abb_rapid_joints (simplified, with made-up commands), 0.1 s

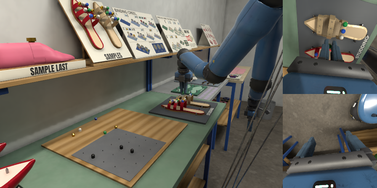R joints 86 0 70 0 -70 -86, 102 -539 646, 0 0 -100, 0 100 0, 94. L joints -45 35 70 6 -98 139, 474 -214 925, 1 -16 -99, -100 -5 0, 12. Torso joints 712. Base. Camera 82 894 1243, 51 -81 -28, -85 -53 0
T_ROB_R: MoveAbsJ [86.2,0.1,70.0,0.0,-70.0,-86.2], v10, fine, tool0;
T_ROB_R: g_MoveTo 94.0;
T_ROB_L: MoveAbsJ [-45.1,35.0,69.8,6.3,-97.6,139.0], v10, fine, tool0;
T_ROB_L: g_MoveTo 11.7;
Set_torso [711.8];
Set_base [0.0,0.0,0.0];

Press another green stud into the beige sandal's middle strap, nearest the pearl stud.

T_ROB_R: MoveAbsJ [86.2,0.0,70.1,0.0,-70.1,-86.2], v10, fine, tool0;
T_ROB_L: MoveAbsJ [-46.4,38.9,61.4,6.2,-92.6,139.2], v400, fine, tool0;
T_ROB_L: g_MoveTo 0.0;
Set_base [0.0,0.1,0.0];
